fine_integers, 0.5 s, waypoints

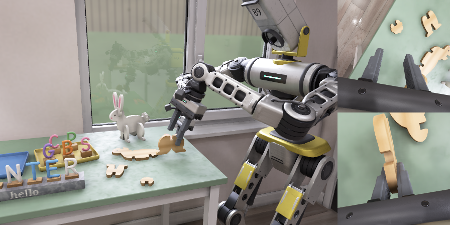R 380 -231 828, 30 -6 -95, -21 -98 0, 12. L 514 -40 965, 31 -23 -92, 15 -95 28, 36. Base. Camera 967 653 1267, -50 -82 -28, -86 52 2
38025,-23117,82806,30597,-3287,4738,1164,51407,-3979,96467,28324,2777,4284,3582,0,0,0

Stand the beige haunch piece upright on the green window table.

38094,-22964,81805,30457,-3301,4814,0,51398,-3997,96439,28324,2777,4281,3582,-5,0,-1
